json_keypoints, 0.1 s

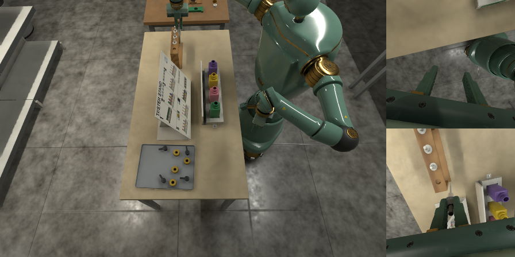R 525 -377 300, 0 0 -100, -94 35 -1, 13. L 379 301 211, 1 0 -100, -72 -70 -1, 50. Base. Camera 783 633 1071, -13 -43 -89, -94 34 -3
{"right": {"points": [524.2, -376.2, 420.0, 540.0, -382.4, 300.1, 509.4, -371.0, 299.9]}, "left": {"points": [377.8, 300.9, 330.6, 353.4, 276.9, 210.4, 403.6, 325.6, 210.8]}, "base": [0.0, 0.0, 0.000]}

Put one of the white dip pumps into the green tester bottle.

{"right": {"points": [485.7, -345.3, 419.9, 499.0, -350.2, 299.8, 471.8, -340.1, 299.9]}, "base": [0.1, -0.2, 0.000]}
